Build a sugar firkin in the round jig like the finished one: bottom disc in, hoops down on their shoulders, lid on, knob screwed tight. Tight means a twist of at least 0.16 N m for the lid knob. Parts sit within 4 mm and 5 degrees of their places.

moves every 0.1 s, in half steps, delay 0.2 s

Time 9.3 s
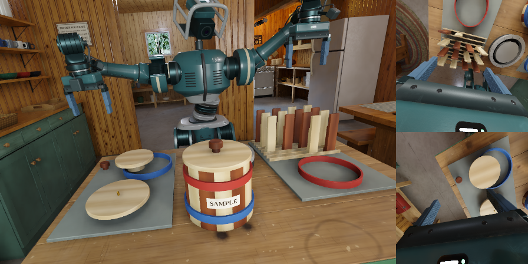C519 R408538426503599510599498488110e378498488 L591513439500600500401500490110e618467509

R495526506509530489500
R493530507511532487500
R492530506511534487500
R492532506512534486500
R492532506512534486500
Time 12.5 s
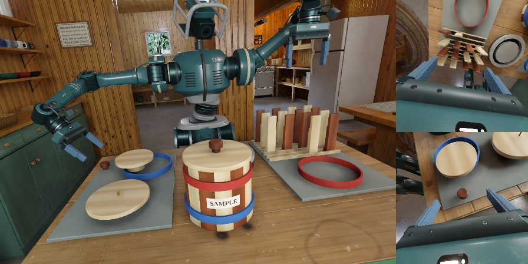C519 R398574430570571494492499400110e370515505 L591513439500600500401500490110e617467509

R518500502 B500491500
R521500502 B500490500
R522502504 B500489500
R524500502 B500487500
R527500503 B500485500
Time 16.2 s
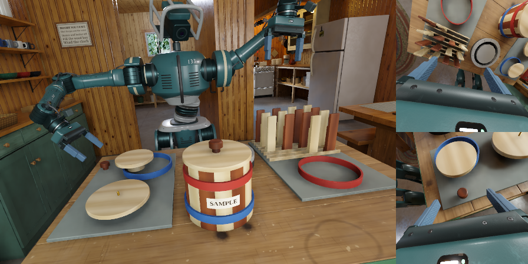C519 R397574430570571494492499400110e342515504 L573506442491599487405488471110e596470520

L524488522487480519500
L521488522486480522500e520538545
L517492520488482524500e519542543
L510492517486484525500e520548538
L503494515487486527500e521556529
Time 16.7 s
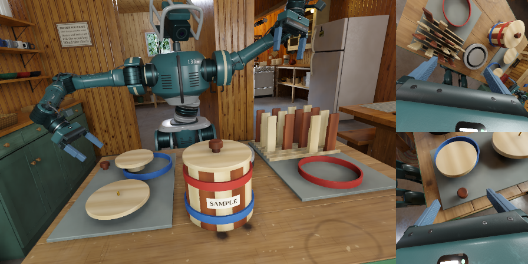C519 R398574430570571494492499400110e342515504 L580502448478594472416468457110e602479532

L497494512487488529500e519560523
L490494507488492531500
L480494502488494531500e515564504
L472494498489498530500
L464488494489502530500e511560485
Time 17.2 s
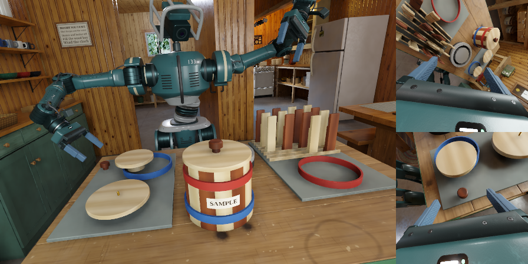C519 R397574430570571494492499400110e342515504 L580501452460581457433442453110e607495539

L456488490489508530500
L449490485490514527500e506560461
Re500494497 L442492480488520524500e505560445
L432498475487528519500e499556430
Re500508503 L415498470486538515500e494546416
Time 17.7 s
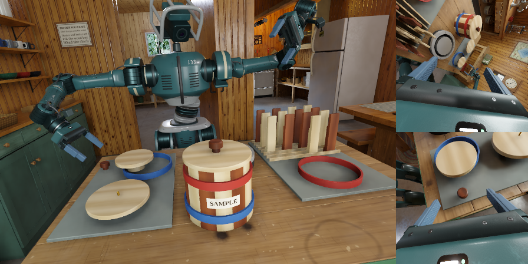C519 R397574430570571494493499400110e342514504 L568498449436561453451421464110e610514531

L405498467483544507500e488530405
Re500504500 L400504471481548501500e481518402
L390502474480550497500e474504398
Re500494497 L382504479479552491500e466488399
L377504487478552486500e459476402
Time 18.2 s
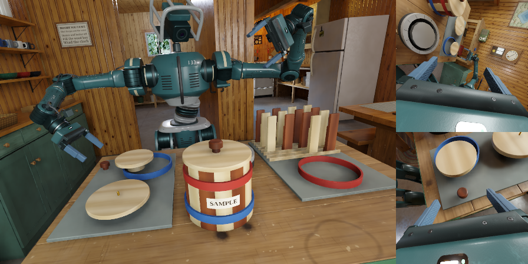C519 R397574430570571494492500400110e342516504 L547498442419550471450414491110e608521511

Re500494497 L377504497476552483500e454460410
L381510507478550479500e450450417
Re500506503 L388512512477548475500e445440424
L396514516476546473500e442430436
L405522519477542472500e440428447
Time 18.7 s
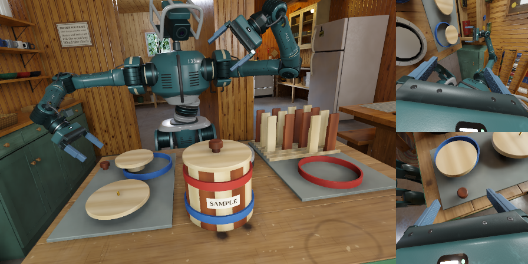C519 R398575430570571494492500400110e342514504 L515500439419559501445424534110e596513486

L415522522478540469500e437422457
L431528520479536468500e438422468
L443530517481532467500e439424477
L453530514481530467500e439426484
L464532511482526468500e441432493
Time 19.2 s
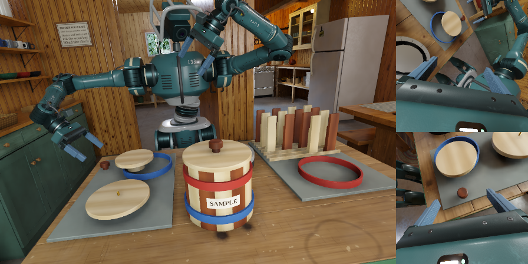C519 R397574430570571494492499400110e342516504 L490505444442580515447450569110e580494472

L473530507483522470500e444436501
L482526503483520470500e447440506
L490524500485518472500e450446509
L494522499487514475500e454454511
L498518497488512477500e459460512
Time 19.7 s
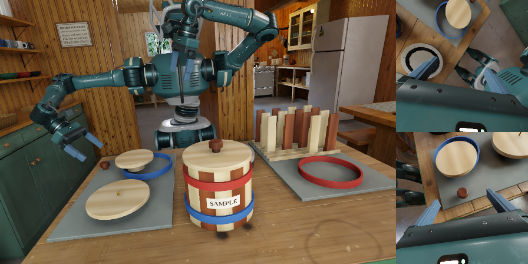C519 R397574430570571494492499400110e342515504 L480514447475596510456480588110e561473471

L501514494490510480500e464464511
L504510495492508481500e469470512
L505508494494506485500e475476510
L504506495495504489500
L503502498497502492500
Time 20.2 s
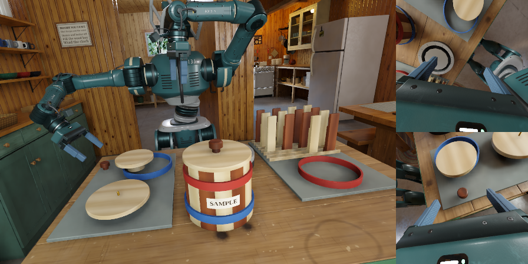C519 R397574430570571494492499400110e342515504 L480518446494600503462495593110e553465474

Le492492506
L502500499
hold
hold
R503500498500498503460 L496510498500500500460
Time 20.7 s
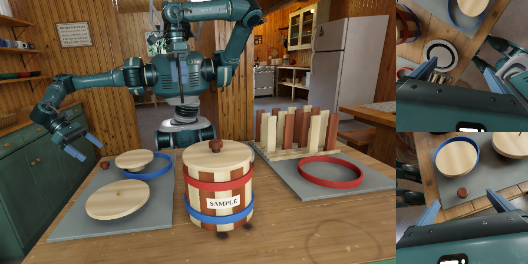C519 R398574430570571494492499400110e342515504 L481519445500600500464500593110e550462475

R506500495499496506460 L489520495500502500460
R510500493498492511460 L484534494500502500460
R513500491499490516460 L480544492500500500460
R519500489497488520460 L473556490500500500460
R522500486496486522466 L467566489500500500464e466518477
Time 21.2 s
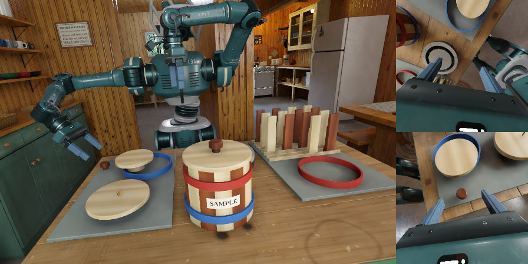C519 R399574429566575496497498400083e343515502 L479524444500600500465500594085e549464473

R522500486496484525500 L463572487
R522498486497482527500 L462574485
R523500484497482527500 L461576484498500501500
R523500484497484527500 L461574484e456534477
R523500484496484525500 L462576485
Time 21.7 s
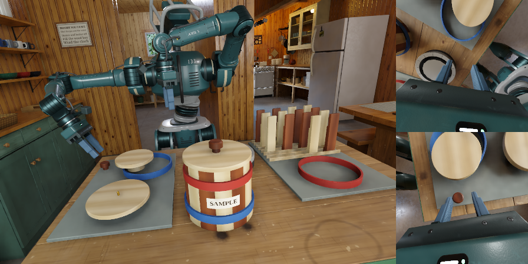C519 R405574426548588502512496401045e345514493 L469542441500600501465499594045e540471466

R522500486496482525500 L461576486
R522502486497484527500 L462576488
R521504488495484528500 L466576490e454540484
R518510487494486526500 L471576491
R515518489494488526500 L477574492
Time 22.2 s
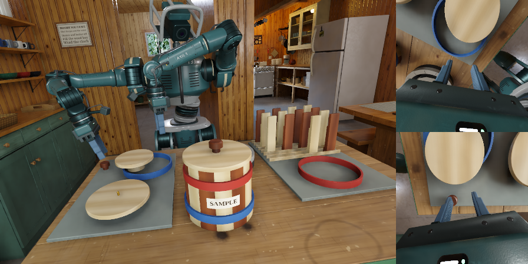C519 R411575422524597505528498404045e351512480 L459563437500600500465500594045e528482460

R510526493495492524500 L485566493
R508532497494496519500 L492554496
R504530502495500514500 L493540497
R504522502497500510500 L495528496
R503510500498500504500 L498514497
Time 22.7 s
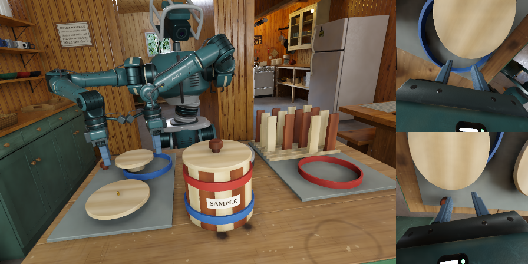C519 R414581420503600501536500407045e358511471 L455580436500600500465500594045e520493457

hold
hold
R501500502 L497498500
R504502502
R507502503 L496500498
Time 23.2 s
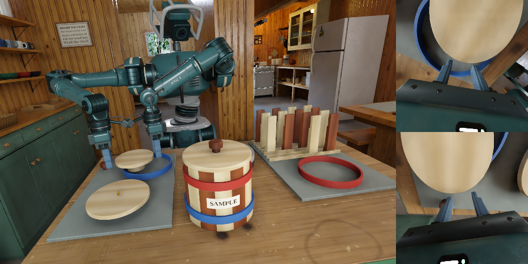C519 R414583420500600500535500407045e359511469 L454583435500600500465500594045e519496456

R508502504e505492494 L493502497
R510502503 L490502497e491506501
R510502503e505496494 L492502496
R508502504 L493502497e496510501
R507498503e504494495 L493498497
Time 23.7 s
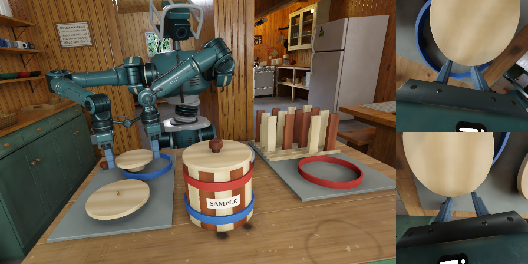C519 R416584421500600500535500407045e360511468 L452584435500600500465500594045e517496456

R505504504 L493502500e497514500
R506500501500500500500e505494496
R508502504 L494502499
L493496497498500501500
hold
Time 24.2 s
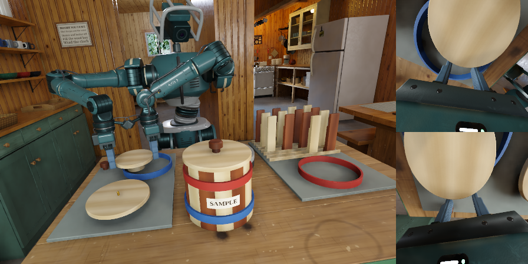C519 R417584421499600500535500406045e361511468 L452584434500600500465500594045e517499456

hold
hold
R508494504 L493492497
R508486504 L493484497
R507474503 L493472497
R507466503 L493462497
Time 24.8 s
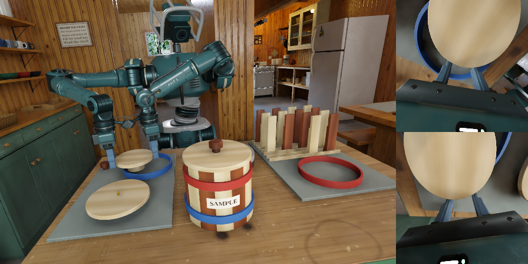C519 R417583421499600499535500406045e360510468 L452583434501600500465500594045e517498456

R508458501 L494452499
R512452503 L496446501
R524452502500498497500 L508450501500498503500e517468507
R540460501500494497500 L523460501500496503500
R554474500502492499500 L538474502500494503500
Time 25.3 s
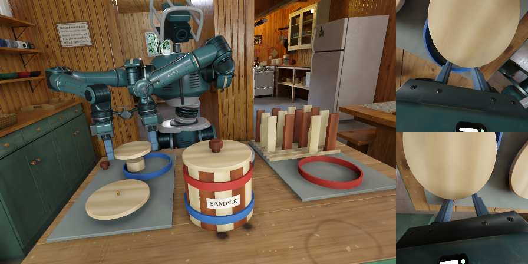C519 R418573421499600500535500406045e360507468 L452572434501600500464500593045e520492458

R563488499502492499500 L546488502500492503500
R568496498500492497500 L548496502500492503500
R568498498500492497500e543488464 L548498502500492503500e548482505
R569498500500490497500 L548498502500492503500
R569500500500490497500 L550498501500492503500
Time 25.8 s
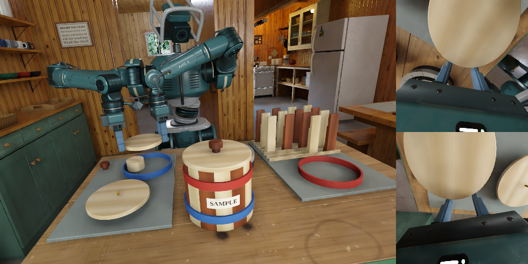C519 R431568420499600500541500409045e370504460 L465568435501600500459500591045e532487458

R570500501500490497500 L550498501500492503500
R570500501500492497500 L551498503500492503500
R571500503500492497500 L551496503497492502500e547484513
R570500501500490497500 L548496502497490502500
R570500501500490497500 L547496500500490503500
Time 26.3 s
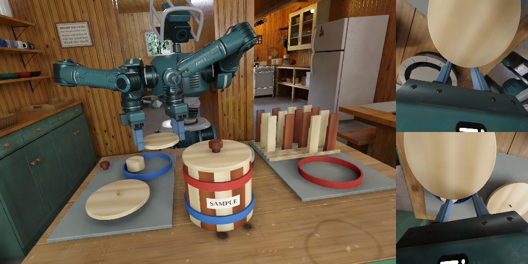C519 R445568419498600500547500412045e379503453 L478568437501600501453500588045e543485460

R570500501500490497500 L549496499500492503500
R570500504502490496500 L549496499500492503500
R569500507502490496500 L548498502497492502500e542490521
R570500504500490497500 L548498502497492502500
R571498503500490497500 L549496499497492502500
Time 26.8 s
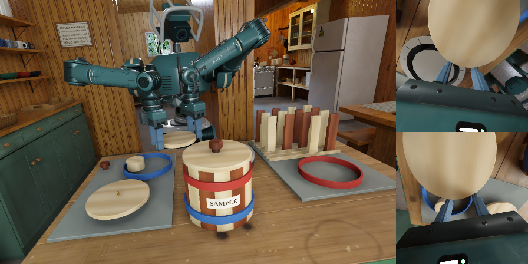C519 R461569418498600499554500416045e393503447 L493568438501600501446500584045e556482464

R571498503500490497500 L549498499500490503500
R570500504500492497500 L550498501500490503500
R571498506502492496500 L550496501497492502500e542494527
R571496503502490496500 L549496499497492502500
R571498503500490497500 L549496499498492501500
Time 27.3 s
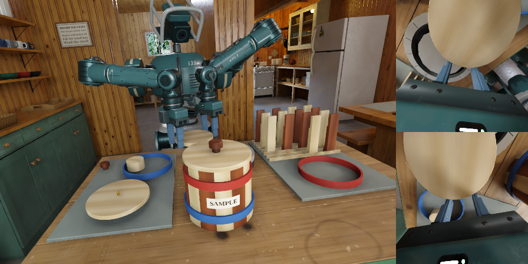C519 R478569418498600499560500420045e408504443 L507568440501600501440500580045e568482470

R571500506500490497500 L550498501498492501500e548514529
R570500504502490496500 L548496502497492502500e551524530
R567500504502492496500 L544496500497492502500
R558500505500494497500 L537496500500494503500
R548500505500494497500 L529498499500494503500e531518522
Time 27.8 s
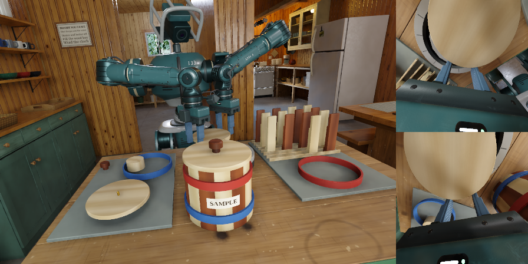C519 R495568417499600500566500425045e427506442 L523568442501600500434500575045e582485479

R539500506 L520498498
R529500506500496497500 L514498495497498502500e520518510
R520500508
L496498495
hold
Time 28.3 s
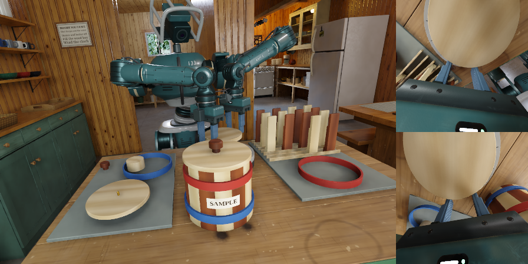C519 R504568417499600499569500427045e434506443 L530568442501600501431500573045e588488483

hold
R510506507 L495504496
R510514507 L495510496
R509524506 L495522496
R507530507 L495530496
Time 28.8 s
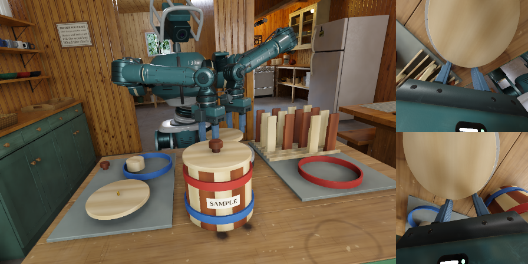C519 R504569417499600499569500428045e434507443 L531569442501600501431500572045e588489483

R507534507 L495534496498500501500
R507534507 L495534496
R507536507 L496532495e501526492
R506536508 L496532495e505534494
R507528507 L496526495
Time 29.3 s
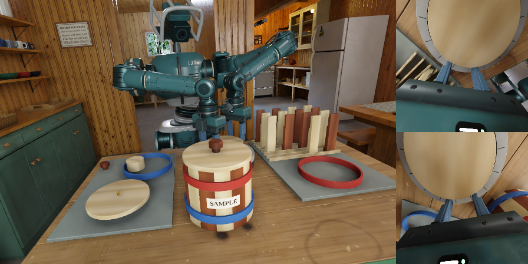C519 R504579417499600499569500428045e435512443 L531578443501600501431500572045e588494480

R507516507 L496516495
R507508507 L495506496
L495502496
hold
hold
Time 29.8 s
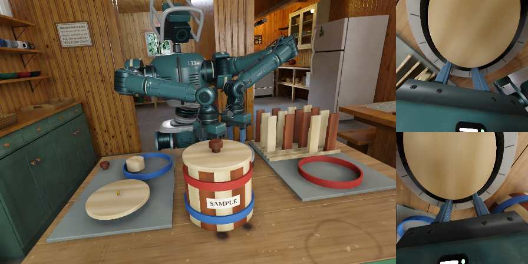C519 R504583417499600499569500427045e435514443 L531582443501600501431500572045e588497480

R506502508 L495502496
R506504508 L495504496
R506506508 L495506496
R506508508 L493508497
R506510508 L493510497
R507512510
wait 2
R507510510 L493508497
R507506510 L493504497
R507502510 L493502497
R507500510 L493498497
hold
L495498496
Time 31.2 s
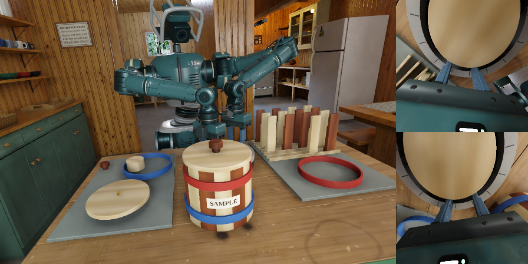C519 R504583417499600499569500427045e435514443 L531582443501600501431500572045e589498480

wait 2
R507498507
R506498505 L494496495
L495496496
R504500505
hold
L498498497
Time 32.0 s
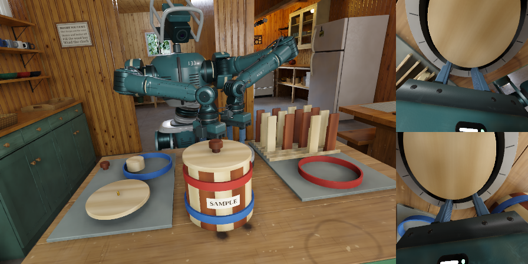C519 R504583417499600499569500428045e435514443 L531582443501600501431500572045e589498480

R504500502
L499498498
R501500502
L500498500
R500500500
R499500498 L501500502
R498500497 L502500503
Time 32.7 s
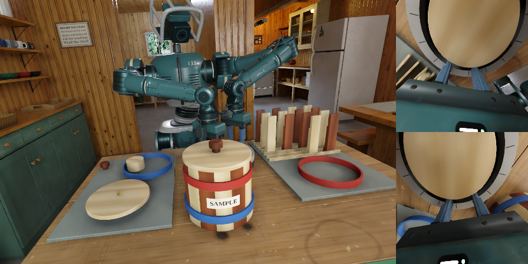C519 R504583417499600499569500428045e434514443 L531582443500600500431500572045e589498480

hold
hold
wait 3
L500500497
hold
hold
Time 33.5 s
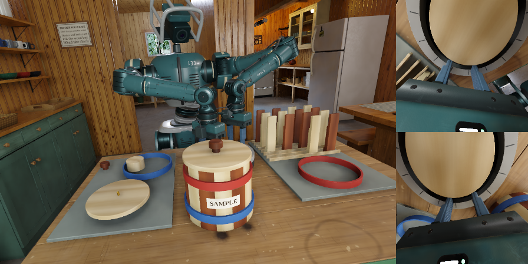C519 R504583417500600499569500428045e434514443 L531582444500600500431500572045e590498481

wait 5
L499500498
hold
L497500500
L497500500
hold
